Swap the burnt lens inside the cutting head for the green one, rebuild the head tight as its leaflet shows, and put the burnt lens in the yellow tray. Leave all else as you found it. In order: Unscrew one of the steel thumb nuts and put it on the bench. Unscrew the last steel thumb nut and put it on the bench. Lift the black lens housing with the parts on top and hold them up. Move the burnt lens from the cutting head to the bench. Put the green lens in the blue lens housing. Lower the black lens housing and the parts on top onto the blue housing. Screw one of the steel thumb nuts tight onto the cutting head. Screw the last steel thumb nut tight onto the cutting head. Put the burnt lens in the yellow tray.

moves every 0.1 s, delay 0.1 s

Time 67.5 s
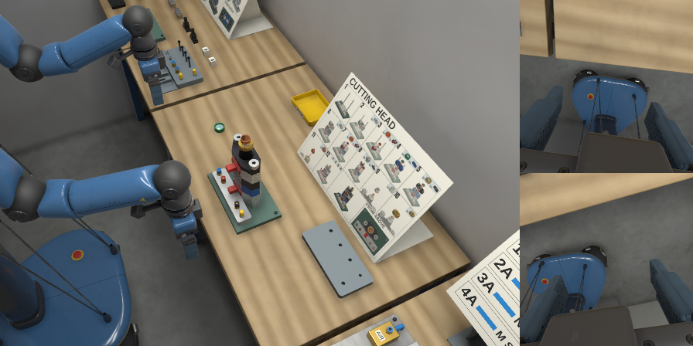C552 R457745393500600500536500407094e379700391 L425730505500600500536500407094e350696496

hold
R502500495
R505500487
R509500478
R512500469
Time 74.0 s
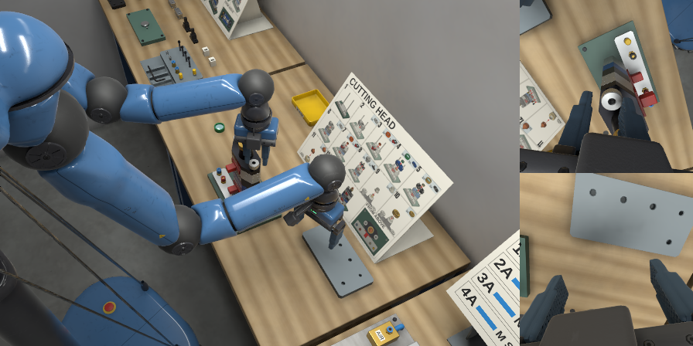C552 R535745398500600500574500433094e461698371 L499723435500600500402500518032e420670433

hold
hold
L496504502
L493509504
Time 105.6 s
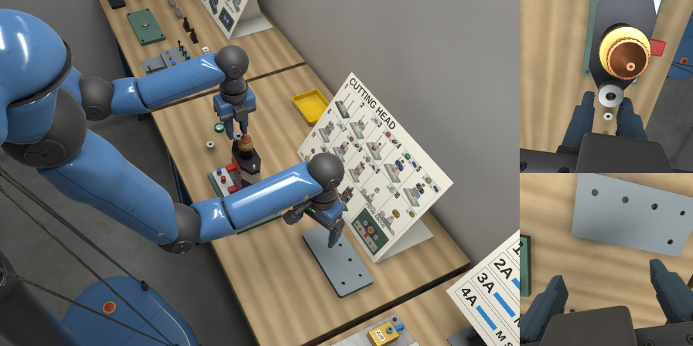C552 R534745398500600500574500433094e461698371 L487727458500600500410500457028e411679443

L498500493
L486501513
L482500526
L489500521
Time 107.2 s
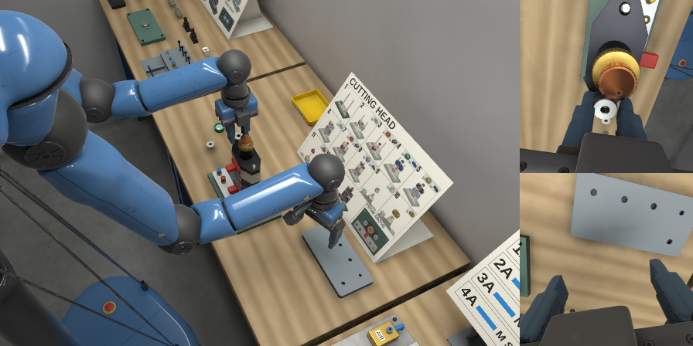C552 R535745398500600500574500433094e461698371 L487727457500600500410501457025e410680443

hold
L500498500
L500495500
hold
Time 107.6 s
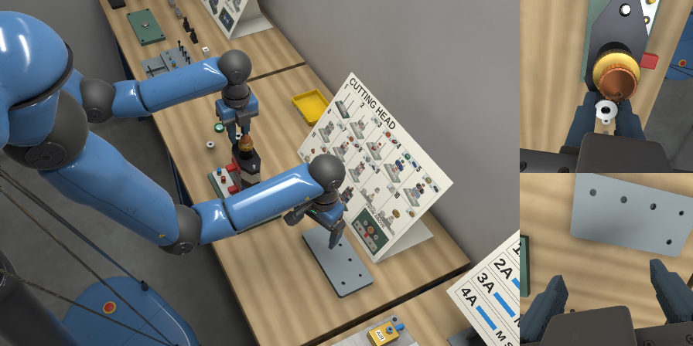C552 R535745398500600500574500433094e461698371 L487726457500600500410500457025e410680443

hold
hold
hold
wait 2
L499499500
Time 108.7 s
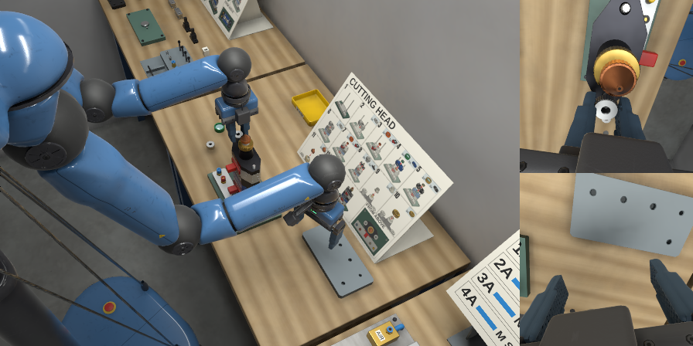C552 R535745398500600500574500433094e461698371 L487725458500600500410500457025e410680443

R493501506509491492497 L496489504
R489501509514487490507 L490497510502499501500
R486501512519483488505 L485508518503499501500
R484501514522482487500 L480522524
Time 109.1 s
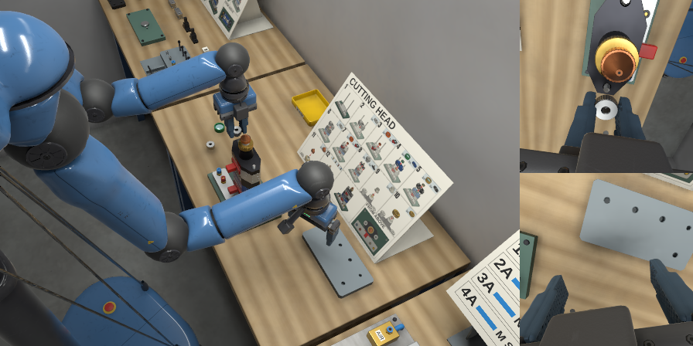C552 R532746401510598517584501446091e448702366 L484724461500600503410501456025e407682444

R483501514522482489506 L477533528
R483500515523482491500 L478541526
R483500515524482492504 L481545522499500500500
R482500514524481494500 L484548517499501499500
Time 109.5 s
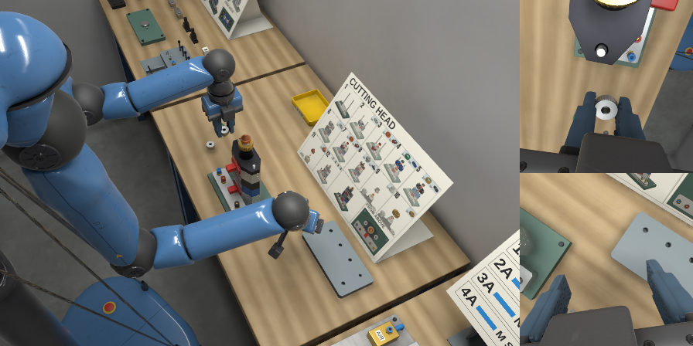C552 R524746408515583553596500472085e436704361 L475739472499600503410501456025e399688448

R481500514525481496500 L488549513499501499500
R481499514525481498500 L491549507499500499500
R481498514525481499496 L494547504499500499500
R481497514525481501500 L497539502
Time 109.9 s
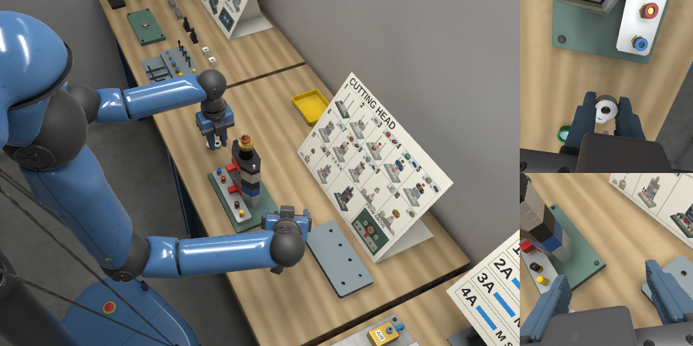C552 R516746414499557582600500501081e438704360 L469762477500600501410500457025e396689450

R482497513525482503500 L500528501
R483497513524482505500 L501517500
R484497513522482506497 L501507499
R484497515519484506507 L500501499
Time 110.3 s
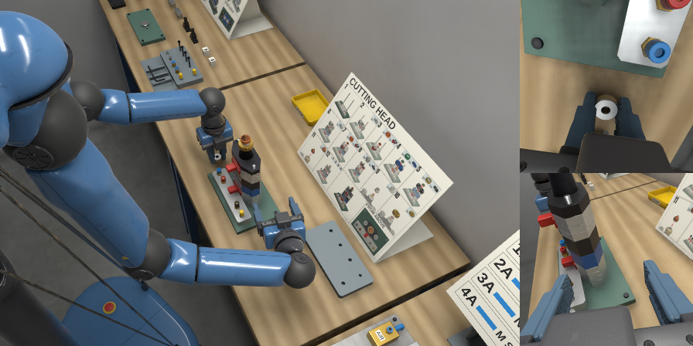C552 R508745420472522593596500529078e453701361 L469773478500600500410500457025e399687451

R485499518514488506500
R486501521507493504500 L499501500
R488503520503497501500 L499501500499500500515
R493503512 L499501500500500500513
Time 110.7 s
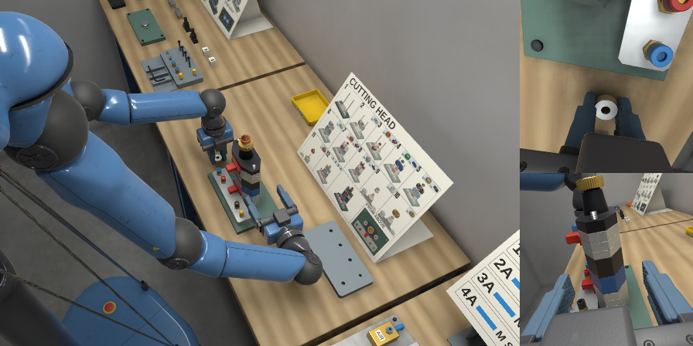C552 R501745428457502590590500543078e462698365 L469773478500600500410501457025e399687451

R498501504
hold
hold
hold
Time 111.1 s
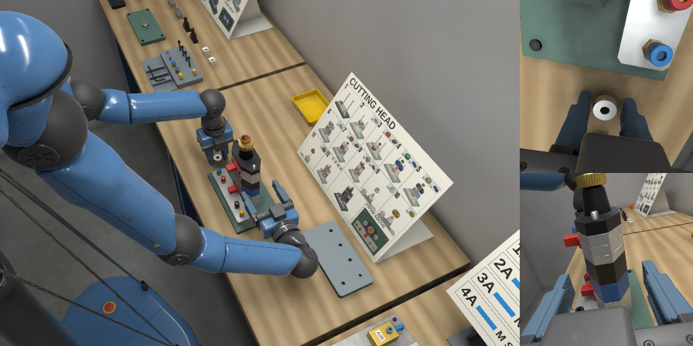C552 R500745430457502590590500543078e462698366 L469773478500600501410501457038e399687451

hold
hold
R494500509
R489500519
R486500525
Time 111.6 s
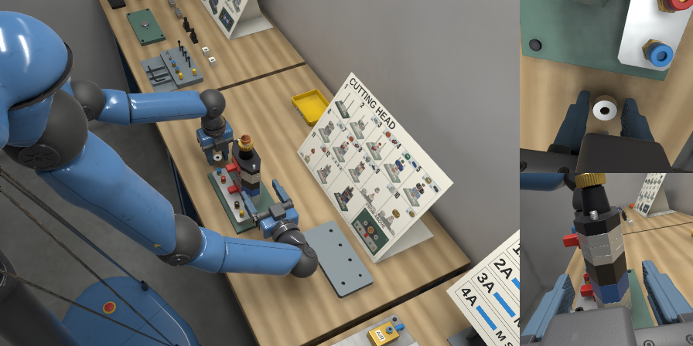C552 R499745433457502590590500543078e459699367 L469773478500600501410501457038e399687451

R485501528
R486501528
R488500525
R489500522
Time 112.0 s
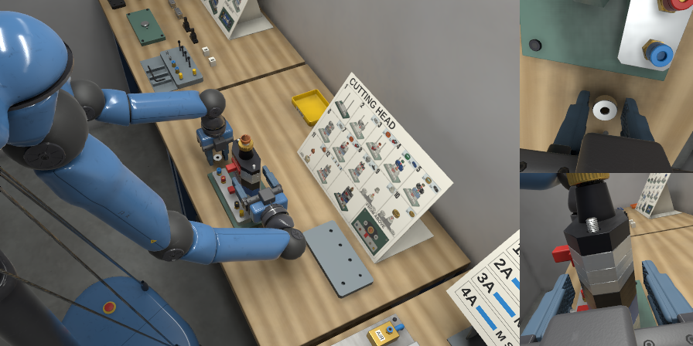C552 R493746445456502590590500544078e456700370 L469773478500600501410501457038e399687451

R490500519
R494499510
R498499503
R500500500
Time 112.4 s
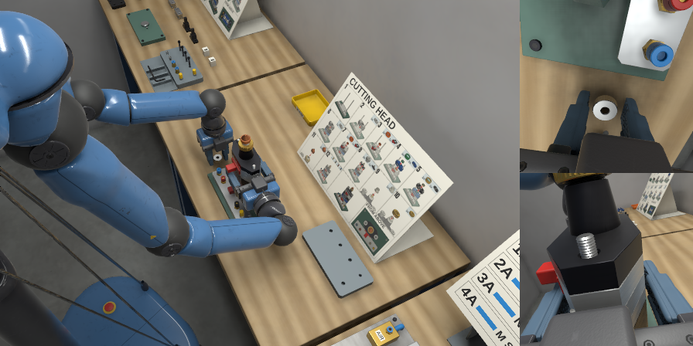C552 R489746452457502590590500543078e454700371 L469773478500600501410501457038e399687451

R501500500500500500460
R501500500500500500460
R500500500500500500460
hold
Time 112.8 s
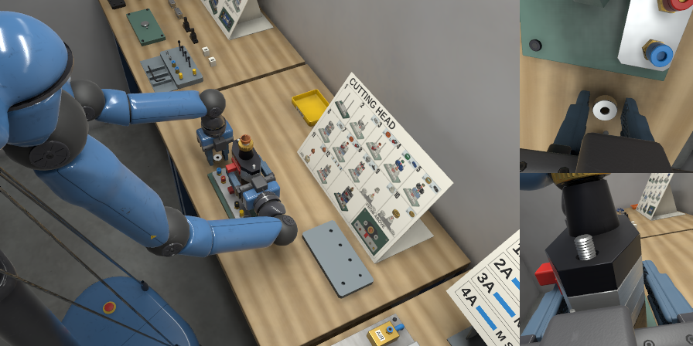C552 R489746452457502590590500543070e454700371 L469773478500600501410501457038e399687451

R499499499500500500460
R498499499500500500490
R498499499500500500490
R499499499500500500490
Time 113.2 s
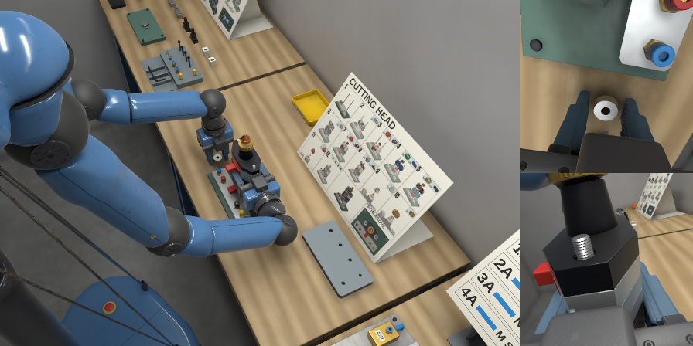C552 R490746452457502590590500543061e454700371 L469773478500600501410500457038e399687451

hold
hold
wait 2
R499489499
R499479499 L500497500
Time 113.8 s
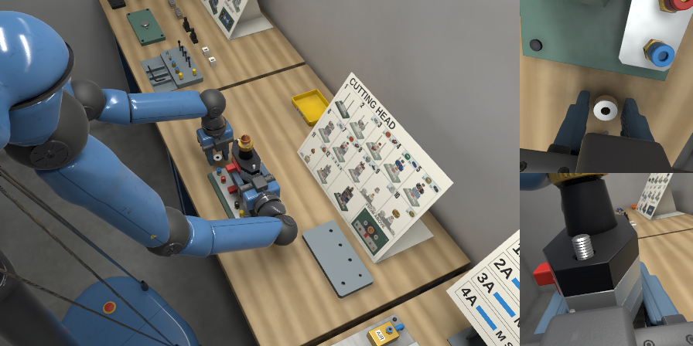C552 R490745452456502590590500544061e453700371 L469773478500600501410500457038e399687451

R499469499 L499487499499498500500
R499466499 L498476497498496499504
R498464499 L497469493496489497500
R498465500 L498468488493481496503
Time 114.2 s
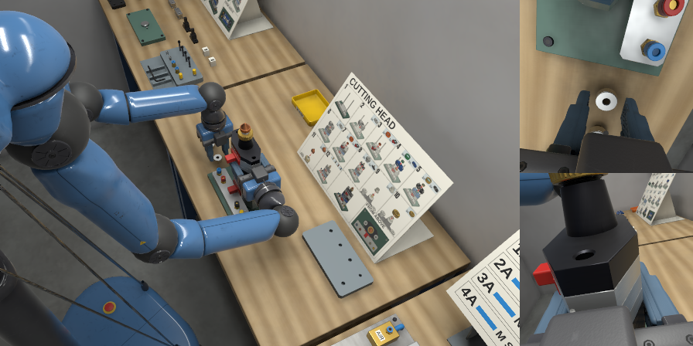C552 R490733452457503590590500543061e447702368 L469764477502600497414501449038e395690450

R499467499 L499469482491476494500
R499468499 L501471476490473492500
R500472497 L502474470490471490500
R501479494 L504477465492471489500
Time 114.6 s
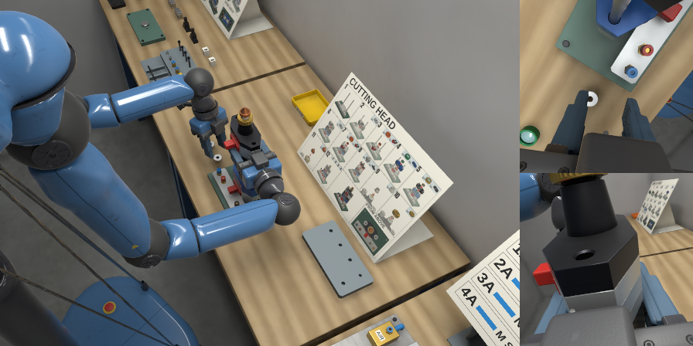C552 R490720452457503590590500543061e443703366 L470752467518598487441500419041e385696446

R506487485 L506479462494471489500
R512494474 L508479460495471488503
R518497464 L509481460496471487500
R520498458 L510483463497471487504
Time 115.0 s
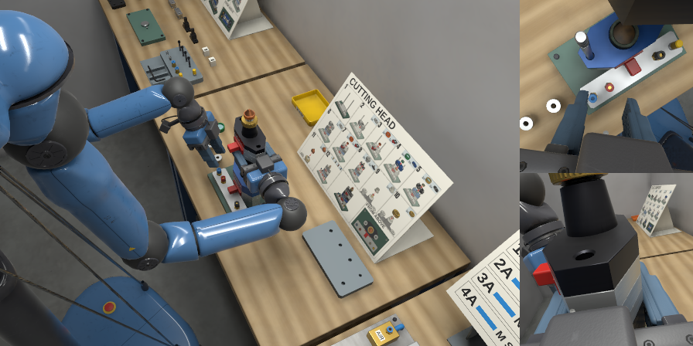C552 R495718441457502590590500543061e445703365 L474743450540592493482501402041e373701437

R521497457 L510485470499471487500
R520497459 L509487477500472487500
R516498466 L510491489501474487500
R511498475 L511496500503476489500
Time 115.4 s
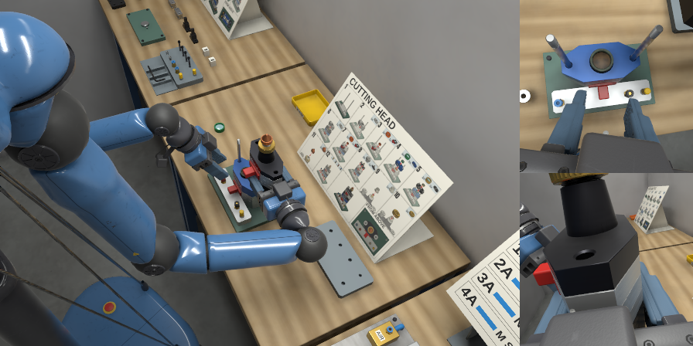C552 R504718423457502590590500543061e451702362 L479737441555582514524500403045e367703432

R506498487 L515500506502482492500
L519501509501489495504
L521502511501494497500
L520503511
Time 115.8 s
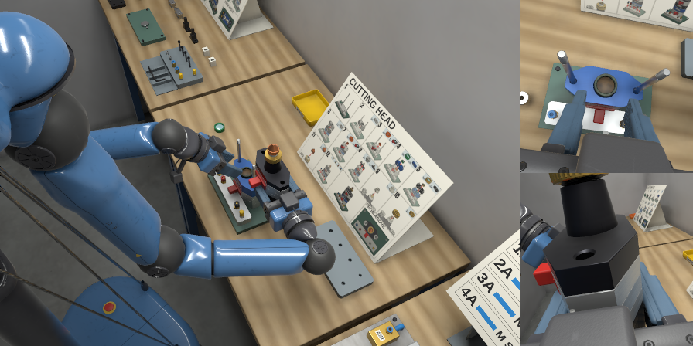C552 R506718420457502590590500543061e453701361 L488738444558577528543500410045e374701431

L511502506
L502499501500500500504
R498496499 L498498500500500500497
hold
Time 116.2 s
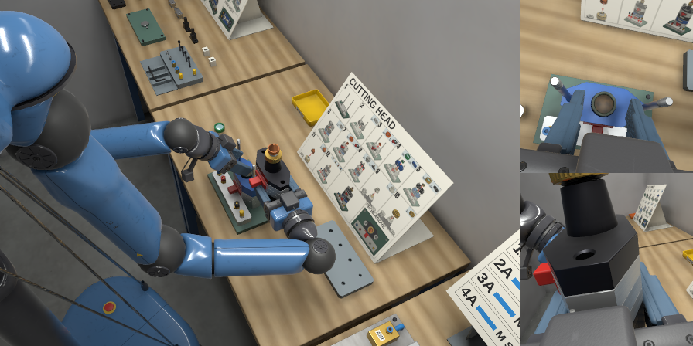C552 R506718420457502590590500543061e453701361 L491739446558577528544500410049e377700431

hold
L499500500500500500507
hold
hold
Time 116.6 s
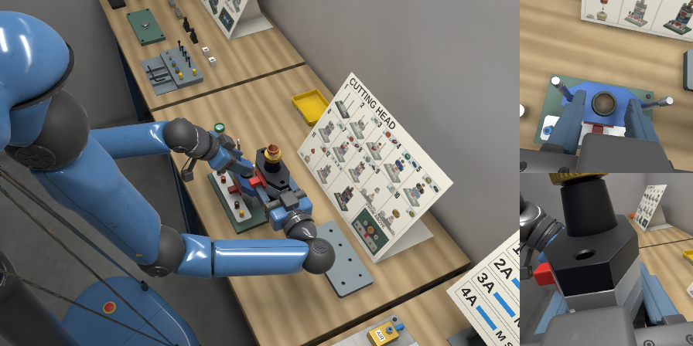C552 R506718420457502590590500543061e453701361 L491739446558577528543500410046e377700431

hold
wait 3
R498496500 L498498499
hold
R498496499 L498499499
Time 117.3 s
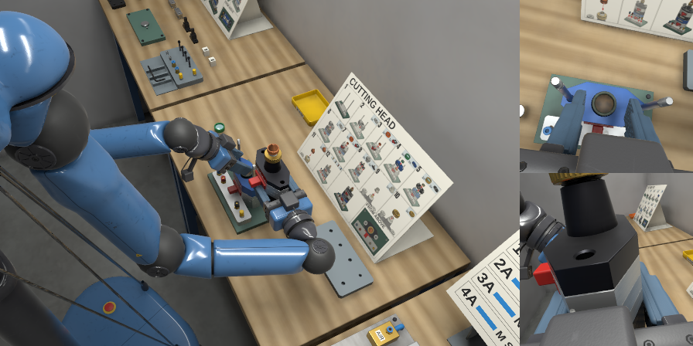C552 R506718420457502590590500543061e452701361 L491739446558577528543500410046e377700431

hold
hold
L503508502
L507517504
L508519504
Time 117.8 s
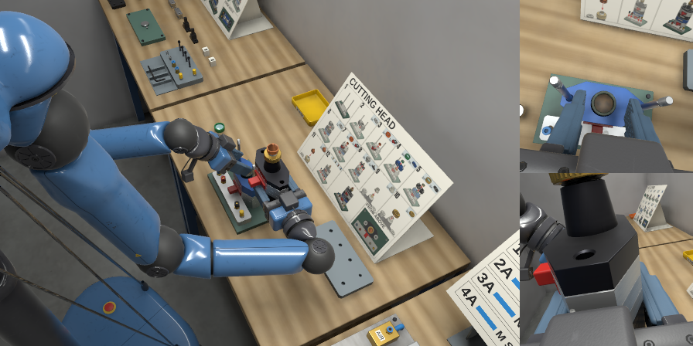C552 R505718420457502590590500543061e452701361 L492742447558577528544500410046e378700431

L507516503
L504508502
hold
L498499499
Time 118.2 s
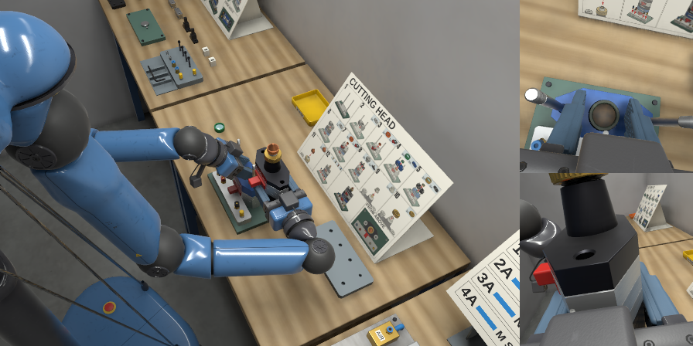C552 R506718420457502590590500543061e452701361 L495748448558577528544500410046e381699432

L498499499500500500460
L498499499500500500460
L499499499500500500460
hold
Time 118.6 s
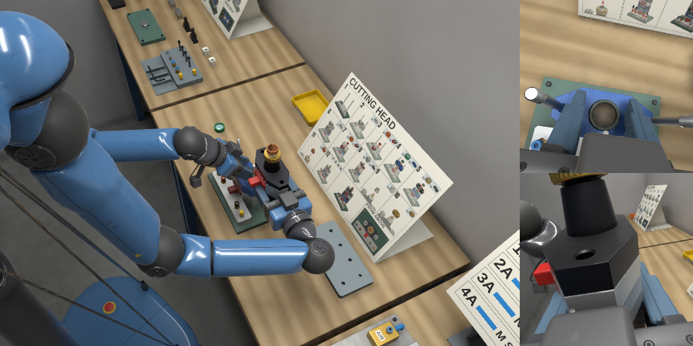C552 R505718420457502590590500543061e452701361 L495747448558577528544500410046e381699432

L499499500500500499460
hold
hold
hold
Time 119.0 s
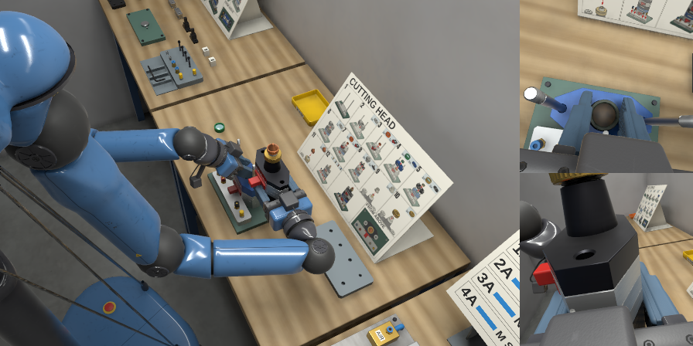C552 R505718420457502590590500543061e452701361 L495748448558576528544500410032e380699432

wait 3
L498492500
L496485499
L490483496
L483485492
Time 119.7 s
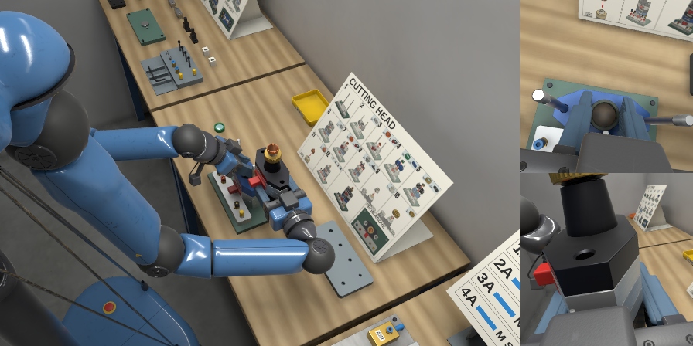C552 R505718420457502590590500543061e452701361 L494744448558576528544500410032e378700431

L474486487
L467486485
L470488490500498500500
L477493499500496500500
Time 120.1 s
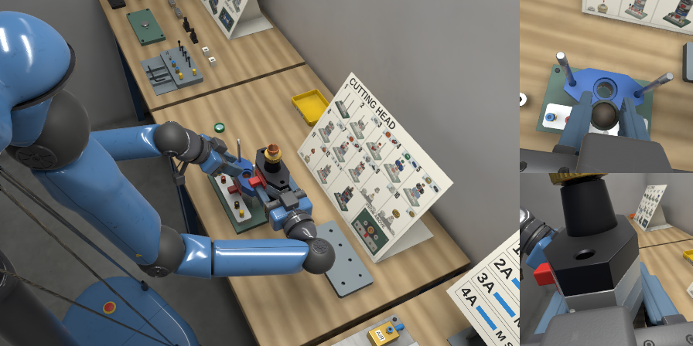C552 R505718420457502590590500543061e452701361 L483738442558576528544500410032e368703430

L486499514500494500500
L491504530500494500500
L493507542500494500500
L492509550501493500500
